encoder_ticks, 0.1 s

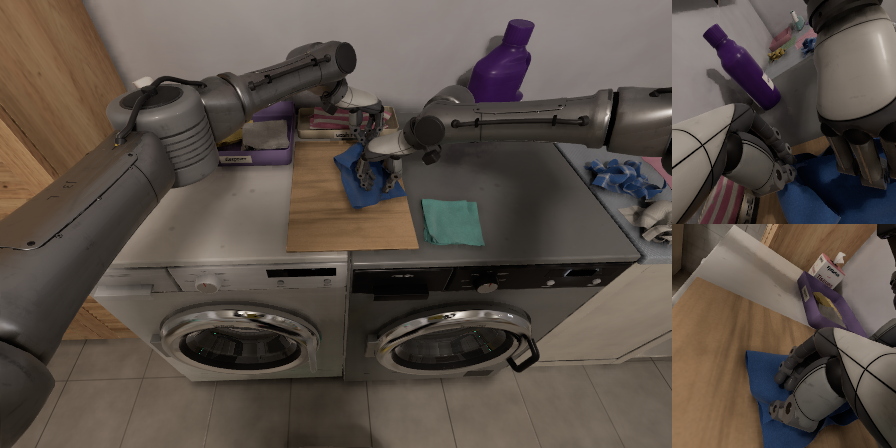R joints 80 50 -89 94 98 -35 -13, 697 -97 36, 0 0 -100, 37 93 0, 21, tips 16 32 134, 25 70 135, 7 70 135, -11 70 131. L joints 84 16 -71 43 108 -49 -37, 815 -77 78, 4 -11 -99, -36 93 -12, 0, tips 18 -45 133, 24 -59 136, 6 -60 135, -11 -54 131. Torso joints 703. Base. Head 0 49. Camera 136 -1 548, 65 0 -76, 0 -100 0
2963,2615,1035,3118,3165,1654,1897,21,16,32,134,25,70,135,7,70,135,-11,70,131,3003,2229,1244,2536,3280,1492,1633,0,18,-45,133,24,-59,136,6,-60,135,-11,-54,131,703,0,0,2048,2048,2603

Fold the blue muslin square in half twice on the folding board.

2955,2609,1037,3109,3171,1654,1880,36,15,24,134,25,78,135,7,78,135,-11,78,131,3004,2230,1244,2537,3280,1492,1634,0,20,-65,124,22,-45,129,6,-52,132,-11,-53,131,702,0,0,2048,2048,2603
